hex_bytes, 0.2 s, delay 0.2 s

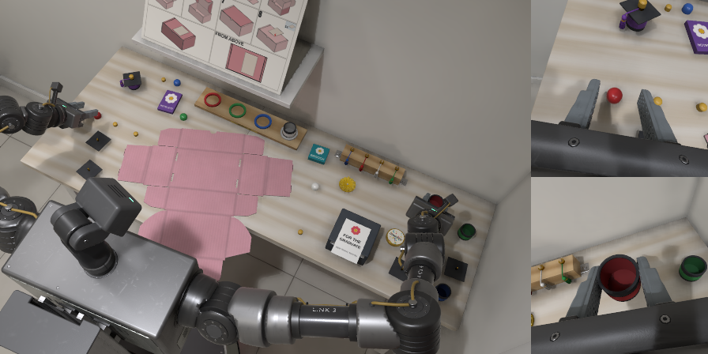R 502 1213 606, 45 56 70, 84 0 -54, 41. L -538 1289 963, 40 64 66, 85 0 -52, 46. Camera 2138, 2 87 49, 100 -3 0

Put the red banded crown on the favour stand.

80C7FA7E3802809800AD8800800800800800800951
